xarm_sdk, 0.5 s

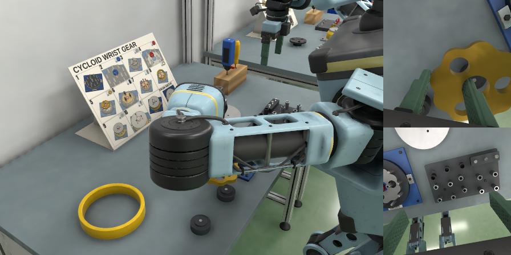R 383 -201 268, 0 0 -100, 0 -100 0, 110. L 373 235 94, 0 1 -100, -71 -70 -1, 44. Base. Camera 12 855 688, 46 -70 -54, -84 -54 0
right.set_servo_cartesian([383.2, -200.8, 268.0, 180.0, 0.0, 0.0])
right.set_gripper_position(850)
left.set_servo_cartesian([373.2, 235.0, 94.1, -179.7, 0.4, -45.6])
left.set_gripper_position(341)
base.move(0.0, 0.0, 0.0)

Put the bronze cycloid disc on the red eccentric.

right.set_servo_cartesian([382.9, -200.8, 268.5, 180.0, 0.0, 0.0])
left.set_servo_cartesian([386.9, 156.9, 97.1, -180.2, 0.4, -33.8])
left.set_gripper_position(264)
base.move(-0.1, -0.1, 0.0)
